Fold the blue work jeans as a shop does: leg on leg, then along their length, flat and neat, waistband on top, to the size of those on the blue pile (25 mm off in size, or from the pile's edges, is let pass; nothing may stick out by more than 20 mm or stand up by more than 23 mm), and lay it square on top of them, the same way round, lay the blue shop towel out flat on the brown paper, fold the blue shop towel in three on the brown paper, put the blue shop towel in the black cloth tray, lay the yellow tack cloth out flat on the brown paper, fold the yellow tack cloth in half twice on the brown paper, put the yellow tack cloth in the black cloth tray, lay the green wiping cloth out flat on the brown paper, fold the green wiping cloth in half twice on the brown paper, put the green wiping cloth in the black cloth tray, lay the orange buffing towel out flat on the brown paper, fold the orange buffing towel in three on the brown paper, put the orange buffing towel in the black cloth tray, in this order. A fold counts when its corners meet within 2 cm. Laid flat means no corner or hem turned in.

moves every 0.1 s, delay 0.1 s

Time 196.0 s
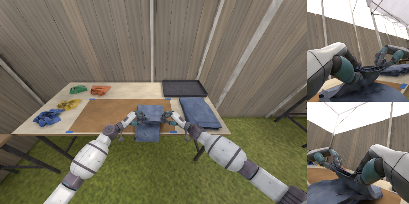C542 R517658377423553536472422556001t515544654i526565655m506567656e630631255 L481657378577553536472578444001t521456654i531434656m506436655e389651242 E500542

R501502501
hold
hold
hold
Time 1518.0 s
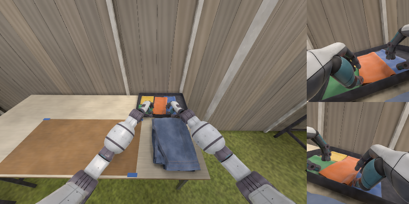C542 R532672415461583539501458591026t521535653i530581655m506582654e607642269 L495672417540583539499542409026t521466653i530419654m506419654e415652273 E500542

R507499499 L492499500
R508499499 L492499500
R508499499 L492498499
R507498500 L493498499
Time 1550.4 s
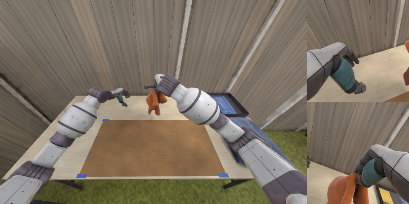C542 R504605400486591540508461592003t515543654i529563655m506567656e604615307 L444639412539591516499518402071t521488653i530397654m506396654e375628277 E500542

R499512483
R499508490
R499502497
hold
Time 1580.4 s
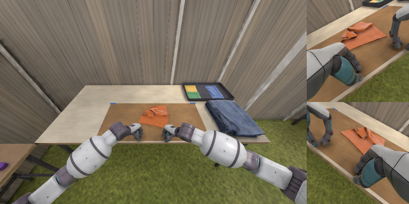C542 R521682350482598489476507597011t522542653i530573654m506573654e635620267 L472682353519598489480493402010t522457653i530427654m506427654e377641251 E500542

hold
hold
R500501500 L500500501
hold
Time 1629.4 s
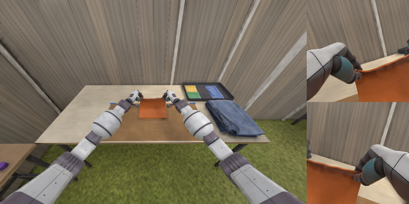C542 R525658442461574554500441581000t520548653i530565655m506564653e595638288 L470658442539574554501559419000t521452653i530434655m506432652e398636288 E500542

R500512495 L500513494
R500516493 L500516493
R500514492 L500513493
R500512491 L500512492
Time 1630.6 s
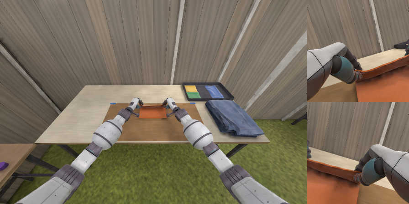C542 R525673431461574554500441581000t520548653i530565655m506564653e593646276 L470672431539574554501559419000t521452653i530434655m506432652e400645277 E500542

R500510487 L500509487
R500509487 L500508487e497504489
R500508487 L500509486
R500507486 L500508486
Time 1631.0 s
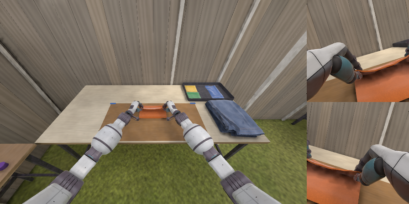C542 R525677425461574554500441581000t520548653i530565655m506564653e593649270 L470676425539574554501559419000t521452653i530434655m506432652e400647271 E500542

R500507486 L501507486
R501506485 L501506486
R501505486 L500505487
R500503492 L500503492
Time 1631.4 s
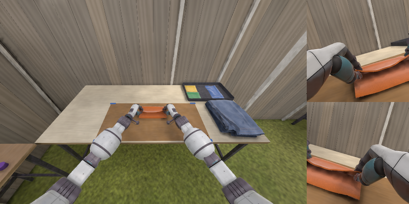C542 R525680419461574554500441581000t520548653i530565655m506564653e593651264 L470679419539574554501559419000t521452653i530434655m506432652e400650265 E500542

R499501498 L500501497
hold
hold
hold
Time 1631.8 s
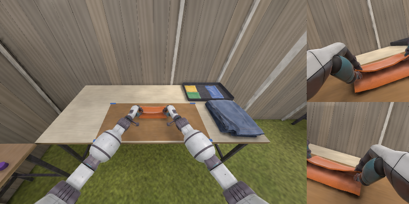C542 R525681417461574555500441581000t520548653i530565655m506564653e593652262 L470680417539574554501559419000t521452653i530434655m506432652e400651263 E500542

hold
R500499499
L500499499
hold
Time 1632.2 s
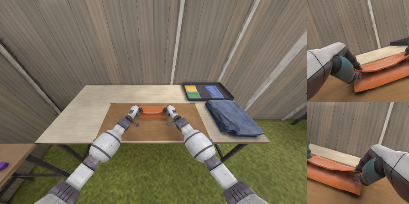C542 R525680417461574554500441581000t520548653i530565655m506565653e593652262 L470680417539574554501559419000t521452653i530434655m506432652e400651263 E500542

hold
hold
R500499497 L500499498
R500498494 L500499495
R500498493e506499496 L500498494
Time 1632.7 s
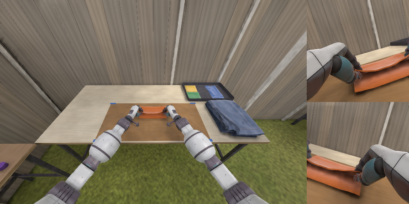C542 R525680416461574554500441581000t520548653i530565655m506564653e593652261 L470680416539574554501559419000t521452653i530434655m506432652e400651262 E500542

R500498493 L501497494
R500498494 L501498494
R500499493 L500500494
R500498493 L500499494
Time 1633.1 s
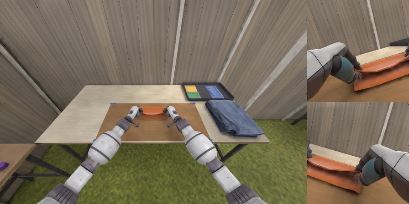C542 R525680413461574554500441581000t520548653i530565655m506564653e595652259 L470679413539574554501559419000t521452653i530434655m506432652e399651260 E500542

R500498493 L500498494
R500499493 L499499493
R500500493 L499499494
R500499496 L500499497
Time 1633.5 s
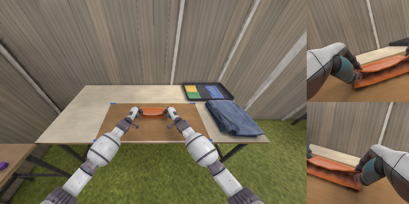C542 R525679410461574554500441581000t520548653i530565655m506564653e595653256 L470679411539575554501559419000t521452653i530434655m506432652e399652257 E500542

hold
hold
hold
hold
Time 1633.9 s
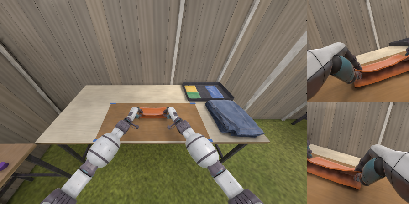C542 R525679409461574554500441581000t520548653i530565655m506564653e596653255 L470678410539574554501559419000t521452653i530434655m506432652e398652256 E500542

hold
Rt502513496i500488496m500498500 Lt502487495i499510496
Rt502505498i500497498m500503501 Lt501495498i499502498m500497501
Rt501496499i500509500m500509501 Lt501504499i500494499m500494502
Rt501493500i499511500m500510501 Lt501507500i500491500m500494502
Rt501492501i500512500m500509501 Lt501508501i500492500
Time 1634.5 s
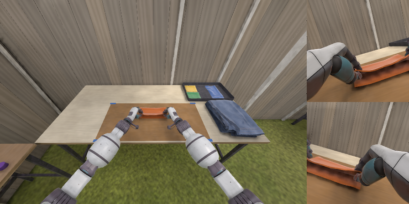C542 R525679409461574554500441581000t520548653i530567655m506568654e596653255 L470678410539574554501559419001t520452653i530432655m506429653e398652256 E500542

Ri500505499m500504500 Li500495500
Rt500498500i500500499m500501500 Lt500502500i500499500
hold
Li500501500
hold
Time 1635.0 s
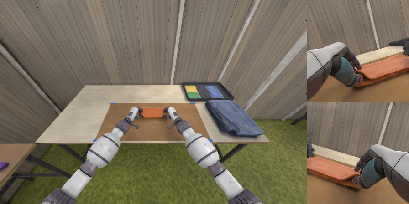C542 R525679409461574554500441581015t521540653i530575654m506575654e596653255 L470678410539574554501559419014t521459653i530425655m506426654e398652256 E500542

hold
Rt500501500
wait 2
R501498496 L500498496
R502497492 L499496492
R502497490 L498496490
R502497490 L498497490
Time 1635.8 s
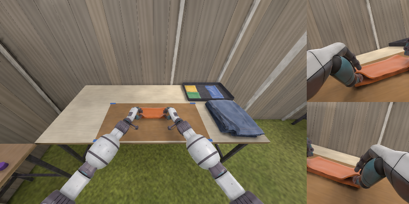C542 R526678407461574554500441581014t521541653i530575654m506575654e596653253 L470677407539575554501559419014t521459653i530425655m506426654e398652255 E500542

R503497490 L498498491
R503499490 L497499490
R502498491 L497499490
R502498491 L497498491
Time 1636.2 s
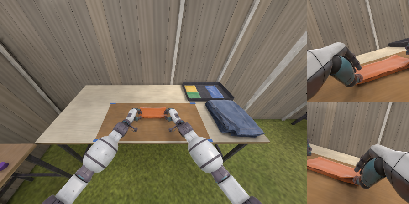C542 R527677402461574554500441581014t521541653i530575654m506575654e598653249 L469677403539575554501559419014t521459653i530425655m506426654e396652251 E500542

R502496492 L498496492
R503494493 L498494493
R503492494 L498493494
R502492494 L498491494
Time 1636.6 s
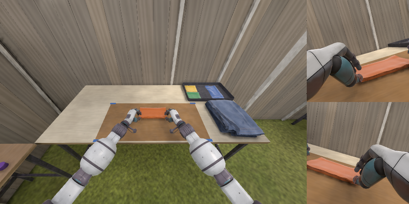C542 R528675399461574554500441581014t521541653i530575654m506575654e600653246 L468674400539574554501559419014t521459653i530425655m506426654e394652247 E500542

R502492494 L498492494
R502492494 L498492494
R502492494 L498492494
R502492494 L498492495
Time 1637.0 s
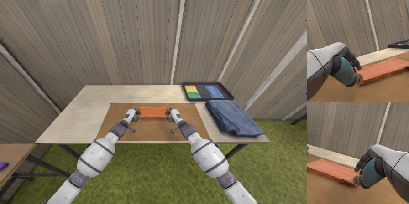C542 R529671396461574554500441581014t521541653i530575654m506575654e602653244 L467671397539574554501559419014t521459653i530425655m506426654e392652246 E500542

R502491495 L498491495
R502493495 L498492495
R501496497 L499495497
hold
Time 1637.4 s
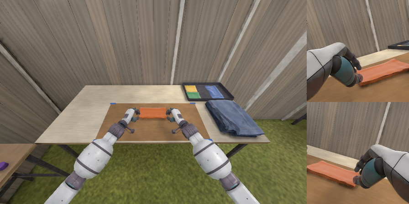C542 R530668394461574555500441581014t521541653i530575654m506575654e604652242 L466667395539574554501559419014t521459653i530425655m506426654e390651244 E500542

hold
R500500500
hold
hold
hold
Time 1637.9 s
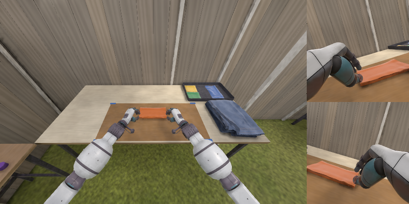C542 R530668394461574554500441581014t521541653i530575654m506575654e604652242 L466667395539574554501559419014t521459653i530425655m506426654e390651244 E500542

hold
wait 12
R496498506494499498500i500499500m500499500 L501499506495502502500i500501500
R492497512489497496500 L501497512489503504500t500496499i500503499m500501500
R490495517488497495500 L500496516487504505500t500499500i500501500m501500500
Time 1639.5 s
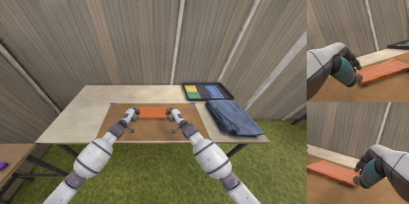C542 R529668395462577552499444583014t521541653i530575654m506575654e605651245 L466667396539576552499556417014t521459653i530425655m506426654e387649247 E500542

R491500515487497495500 L501500514487504506500m500500501
R490497513487497495500 L501497513487504506500i500499501m500499501e479470543
R491494513487497495500 L501494513487504505500i500499500m499500500
R490496514487497495500 L501496513487504505500m500500499
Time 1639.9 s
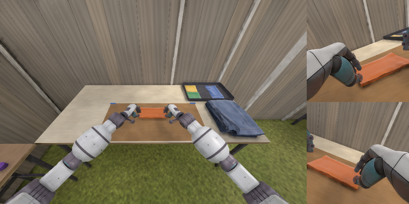C542 R525667400466587535492460591013t521541653i530574654m506574654e610643262 L467667401534587534491540409012t521458653i530426655m506425655e378637265 E500542

R490499515487497495500 L502499514487504505500
R489505515487497495500 L504505515487504505500
R489510516487497495500 L507509516487504505500
R488512517487497495500 L508512516487504505500
